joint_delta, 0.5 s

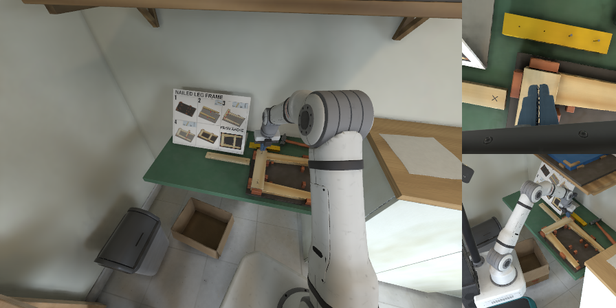R joints -32 41 89 0 39 0, 602 342 900, 16 11 -98, 53 -85 -1, 2. Torso joints 477. Base. Head 29 47. Camera -7 189 1508, 60 33 -73, 49 -87 0

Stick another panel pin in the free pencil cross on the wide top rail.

R500504503501494499498 B500500500 E501500
